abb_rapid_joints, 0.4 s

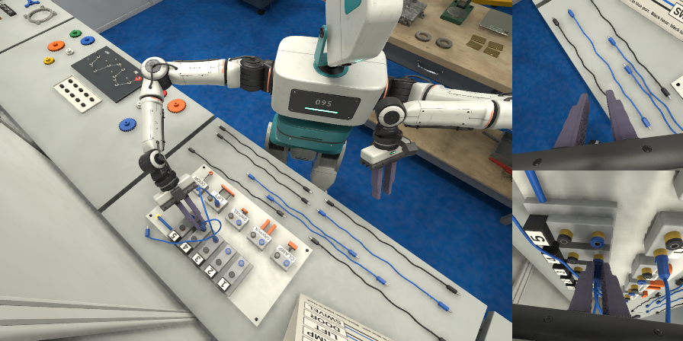R joints 105 80 -119 99 -53 43 124, 509 -327 922, 41 56 -72, -81 59 0, 13. L joints 132 45 -102 141 -80 96 -54, 342 220 1057, 39 28 -88, 57 -82 0, 28. Torso joints 352. Base. Camera 737 -93 1767, -48 -9 -87, -19 98 0
T_ROB_R: MoveAbsJ [104.9,79.8,-119.5,98.6,-53.1,43.0,124.5], vmax, fine, tool0;
T_ROB_R: g_MoveTo 12.5;
T_ROB_L: MoveAbsJ [131.8,44.6,-102.4,141.3,-80.4,96.4,-53.8], vmax, fine, tool0;
T_ROB_L: g_MoveTo 28.5;
Set_torso [351.6];
Set_base [0.0,0.0,0.0];

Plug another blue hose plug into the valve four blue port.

T_ROB_R: MoveAbsJ [103.5,78.7,-120.0,97.9,-53.0,42.0,123.9], vmax, fine, tool0;
T_ROB_R: g_MoveTo 0.0;
T_ROB_L: MoveAbsJ [131.7,44.5,-102.4,141.0,-80.4,96.4,-54.0], vmax, fine, tool0;
